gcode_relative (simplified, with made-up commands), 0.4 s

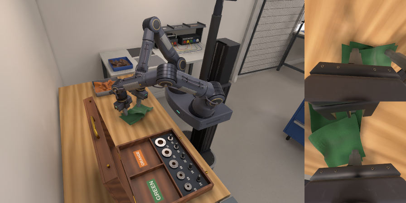R 403 -101 16, 13 6 -99, 43 -90 0, 0. L 510 -51 15, -12 -6 -99, -90 -43 13, 0. Base. Camera 723 814 772, -34 -73 -60, -91 41 2

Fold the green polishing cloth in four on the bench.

T1 G91 G1 X-6.1 Y-2.7 Z0.3 A0.0 B0.0 C0.0 S0.1
T2 G91 G1 X0.0 Y0.0 Z0.0 A0.0 B0.0 C0.0 S0.2
